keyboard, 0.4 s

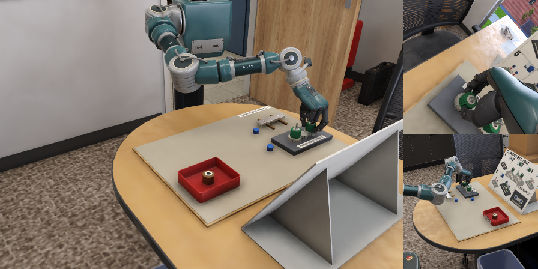R 358 511 969, 0 100 0, 74 0 -67, 26, tips 15 25 124, 24 66 126, 6 66 126, -10 43 56, -22 42 51. Base. Camera 566, 1 49 87, 100 -1 0

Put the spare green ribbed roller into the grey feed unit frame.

> z8 thumb 0 -7 0 index 0 7 0 middle 0 7 0
